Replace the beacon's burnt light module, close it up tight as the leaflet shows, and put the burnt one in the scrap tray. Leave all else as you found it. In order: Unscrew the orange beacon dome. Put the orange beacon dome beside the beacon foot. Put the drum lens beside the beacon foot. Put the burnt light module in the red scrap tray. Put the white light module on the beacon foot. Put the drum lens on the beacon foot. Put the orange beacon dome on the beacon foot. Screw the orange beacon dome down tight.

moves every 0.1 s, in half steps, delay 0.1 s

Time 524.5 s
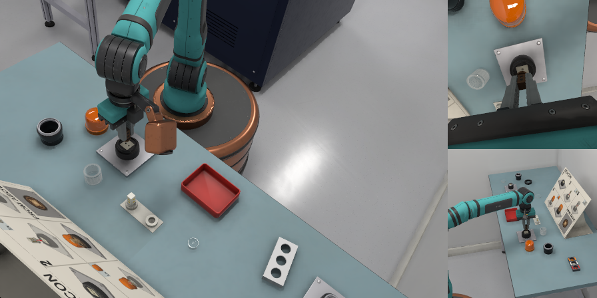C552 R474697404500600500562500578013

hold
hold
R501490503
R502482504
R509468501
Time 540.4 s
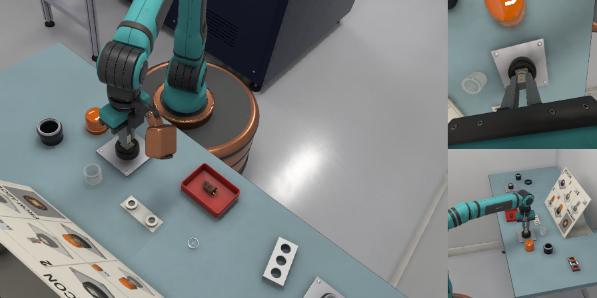C552 R474701404500600500562500578013

R502504504
R501498503
hold
R501496503
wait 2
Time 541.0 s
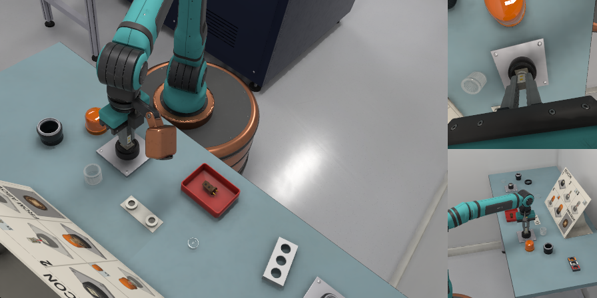C552 R474702404500600500562500578013

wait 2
R502498504
R502500504
hold
R502504504
hold
R502506504
R502508504
R501510506
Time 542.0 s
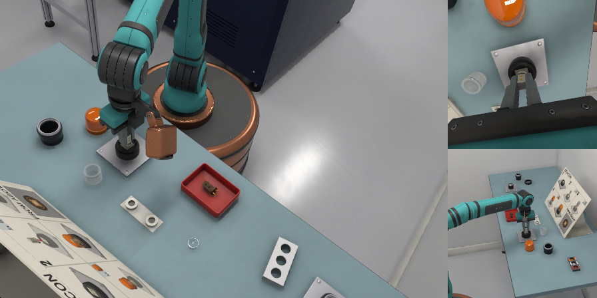C552 R474702404500600500562501578013

R499510504
R499512504
hold
R499512504
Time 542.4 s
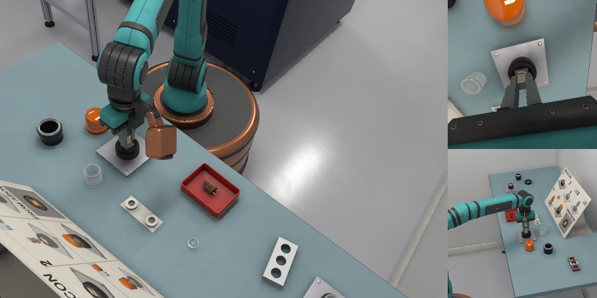C552 R474702404500600499562501578013

R499512504
hold
R499510504
R499512504
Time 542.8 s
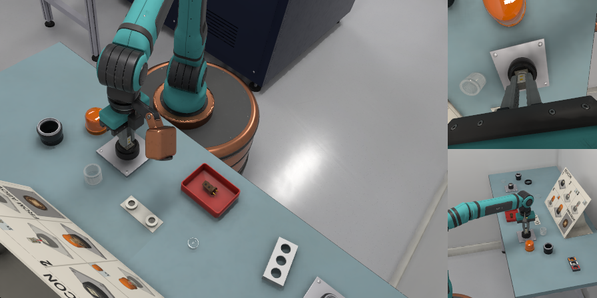C552 R474703404500600500562500578013

hold
R499514504
hold
R499516504
hold
hold
R499512504
R501506506
R501502506
R499500504
R501498506
R502496504
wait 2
R502496504500500500519
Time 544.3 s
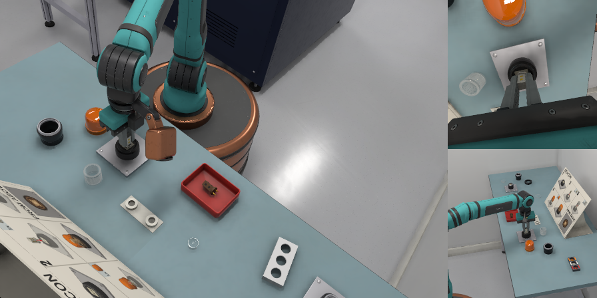C552 R474703404500600500562500578013

hold
hold
hold
hold
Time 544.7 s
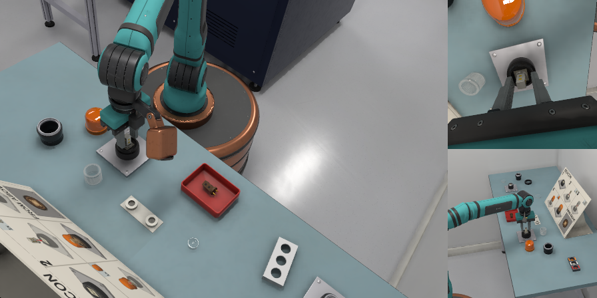C552 R474703404500600500562500578032

hold
R499490502
R499480502500500500503
R498462503
R496448502500500500508
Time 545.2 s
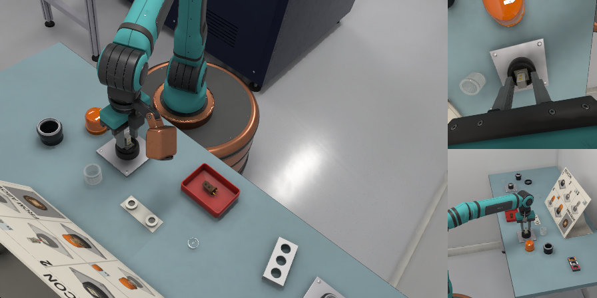C552 R474702404500600500562500578035

R488442490
R477444473500500500509
R460460452
R448476437500500500504
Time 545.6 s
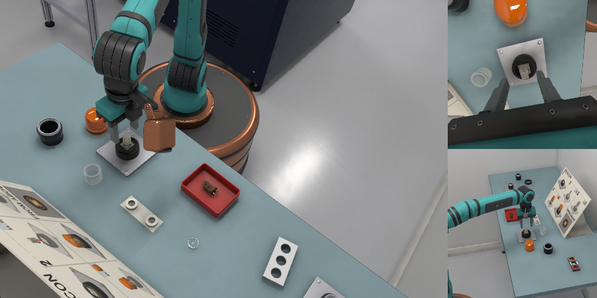C552 R472694402500600500562500578052

R443490429
R446500426
R447514432
R450530441
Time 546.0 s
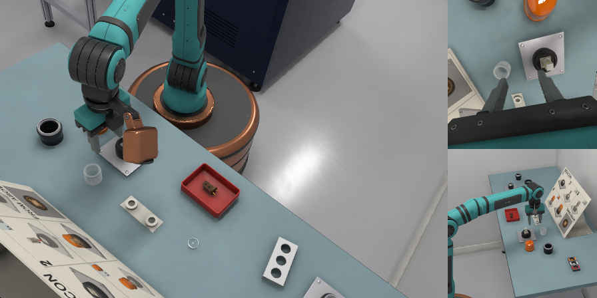C552 R464691391500600500562500578056

R461544460
R478550476
R490546489
R498534496
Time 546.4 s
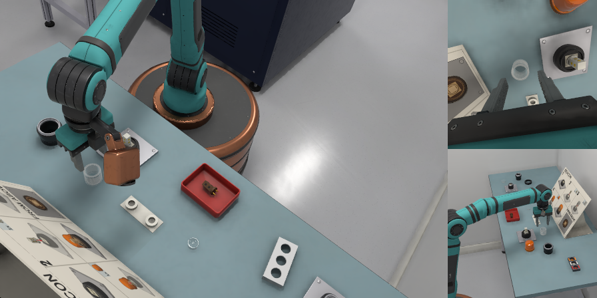C552 R457698383500600500562499578056

R500520500
R501508503
hold
hold
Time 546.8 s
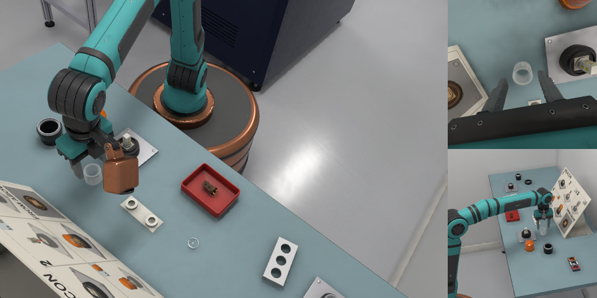C552 R457703382500600500562500578056

hold
R499502502
R499508502499500502497
R499518502499500502507
R501524503497500501507
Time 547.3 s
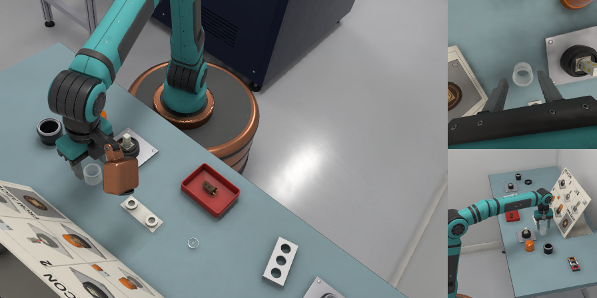C552 R456704382500600500562500578053

R501528503498500499507
R502530504
R501528503
R501522503
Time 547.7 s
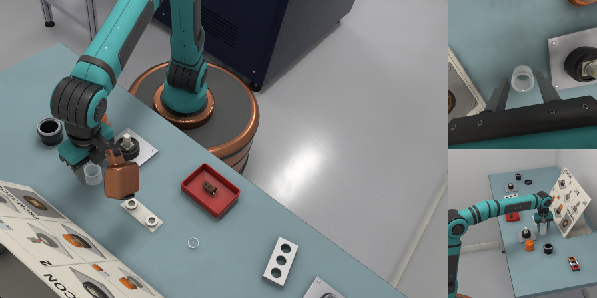C552 R457709382500600500562500578050

hold
hold
hold
R499498502500500500497
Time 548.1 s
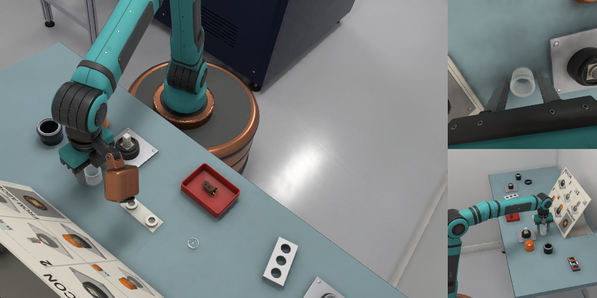C552 R457711382500600500562500578050

hold
R499498502500500500497
hold
R501496503499500502497
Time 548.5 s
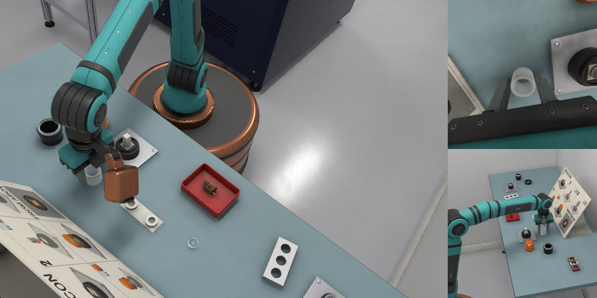C552 R456711382500600500562500578043

hold
R501496503500500500497
hold
R501498503500500500497
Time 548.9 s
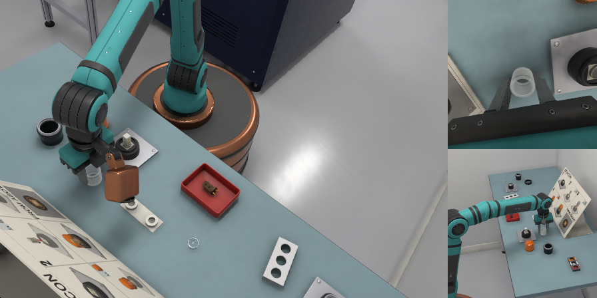C552 R456711382500600500562501578040

hold
hold
hold
R501490503
R501482503
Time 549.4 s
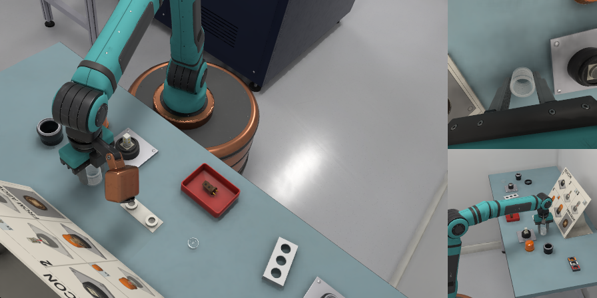C552 R457711382499600500562501578039

R502466501
R502450501
R502434501
R502422501
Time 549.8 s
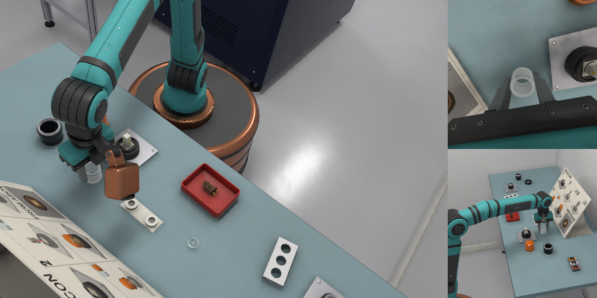C552 R457707382499600500562501578039

R506414509
R513414520
R526428541
R538448559
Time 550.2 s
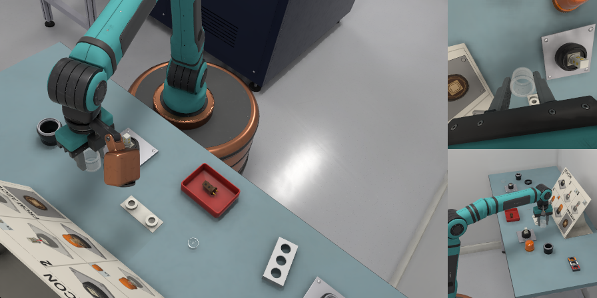C552 R457695383499600499562501578039

R549470571
R555486577
R553494576
R551498572
